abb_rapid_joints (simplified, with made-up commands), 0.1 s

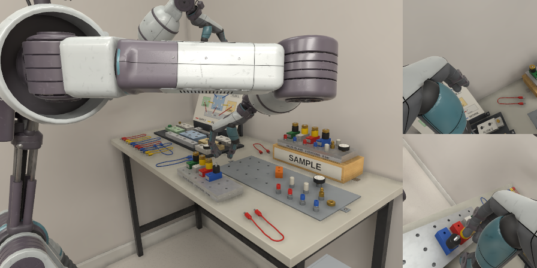R joints 100 46 -103 103 -57 56 108, 576 -75 975, -1 6 -100, -39 92 6, 28, tips 21 34 153, 34 82 155, 9 82 154. L joints 91 35 -45 102 52 -105 45, 752 159 1326, 0 0 -100, -100 0 0, 119, tips 22 14 152, 30 -130 154, 6 -130 154. Torso joints 533. Camera -126 -869 1372, 58 76 -29, 78 -62 -7
T_ROB_R: MoveAbsJ [100.1,45.6,-102.9,102.7,-57.3,55.6,107.6], v10, fine, tool0;
T_ROB_R: g_MoveTo 28.0;
T_ROB_R: Set_thumb [21.2,33.8,152.9];
T_ROB_R: Set_index [33.7,82.2,154.9];
T_ROB_R: Set_middle [8.8,82.3,154.3];
T_ROB_L: MoveAbsJ [91.0,35.1,-44.6,101.9,52.1,-105.1,44.8], v10, fine, tool0;
T_ROB_L: g_MoveTo 119.0;
T_ROB_L: Set_thumb [21.5,13.6,151.9];
T_ROB_L: Set_index [29.9,-129.6,153.6];
T_ROB_L: Set_middle [5.8,-130.1,154.5];
Set_torso [533.1];

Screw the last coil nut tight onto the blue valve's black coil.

T_ROB_R: MoveAbsJ [99.1,42.0,-100.8,93.0,-53.4,75.8,84.6], v400, fine, tool0;
T_ROB_R: g_MoveTo 28.3;
T_ROB_R: Set_thumb [21.1,33.7,152.9];
T_ROB_R: Set_index [33.7,82.6,154.9];
T_ROB_R: Set_middle [8.9,82.5,154.2];
T_ROB_L: MoveAbsJ [91.0,35.0,-44.6,101.8,52.1,-105.0,44.8], v10, fine, tool0;
